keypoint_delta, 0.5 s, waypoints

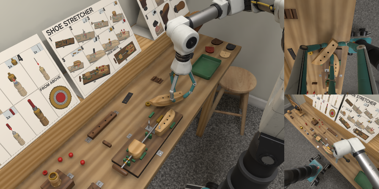R 156 754 779, 0 100 0, 44 0 -90, 46, tips 0 -24 201, 28 16 200, -27 17 200. Base. Camera 835, 0 69 72, 100 0 0

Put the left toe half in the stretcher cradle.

R476483478480499447524499554t500520494i492484496m505486497
